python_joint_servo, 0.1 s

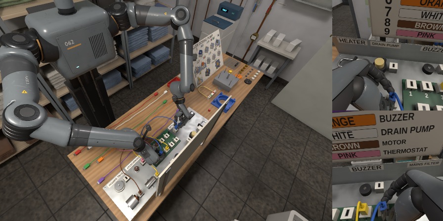R joints 75 43 -101 83 -139 28 -52, 597 -17 62, 5 60 -80, 92 -33 -19, 0, tips 12 35 123, 24 58 125, 6 45 63, -14 43 56. L joints 81 64 -117 93 -134 13 -55, 556 181 62, 1 -60 -80, -89 -37 26, 1, tips 12 -33 123, 24 -56 125, 6 -45 63, -14 -43 56. Torso joints 798. Base. Camera 791 -278 858, -36 49 -79, 75 66 8
right.servo_j([1.305, 0.745, -1.756, 1.449, -2.421, 0.487, -0.909])
right.gripper.move(0.000)
right.move_thumb(0.012, 0.035, 0.123)
right.move_index(0.024, 0.058, 0.125)
right.move_middle(0.006, 0.045, 0.063)
right.move_ring(-0.014, 0.043, 0.056)
left.servo_j([1.416, 1.109, -2.050, 1.625, -2.330, 0.220, -0.957])
left.gripper.move(0.001)
left.move_thumb(0.012, -0.033, 0.123)
left.move_index(0.024, -0.056, 0.125)
left.move_middle(0.006, -0.045, 0.063)
left.move_ring(-0.014, -0.043, 0.056)
torso.move(0.798)
base.move(0.000, 0.000, 0.000)

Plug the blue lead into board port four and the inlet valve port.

right.servo_j([1.323, 0.756, -1.758, 1.466, -2.398, 0.496, -0.921])
right.move_thumb(0.019, 0.054, 0.116)
right.move_index(0.023, 0.038, 0.116)
right.move_middle(0.006, 0.045, 0.064)
right.move_ring(-0.013, 0.042, 0.057)
left.servo_j([1.414, 1.105, -2.051, 1.623, -2.331, 0.222, -0.957])
left.gripper.move(0.000)
left.move_thumb(0.019, -0.053, 0.116)
left.move_index(0.022, -0.037, 0.116)
left.move_ring(-0.013, -0.042, 0.057)
